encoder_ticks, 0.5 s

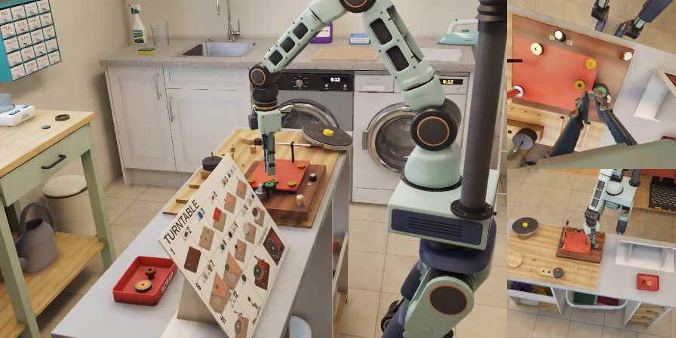R joints -2 26 -5 109 3 46 -45, 490 -20 139, 0 0 -100, -64 77 0, 14. Torso joints 406. Base. Camera -154 1291 803, 43 -80 -42, -89 -45 -6
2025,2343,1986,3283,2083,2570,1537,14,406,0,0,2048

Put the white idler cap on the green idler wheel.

2000,2342,1994,3298,2084,2560,1568,0,406,0,0,2048
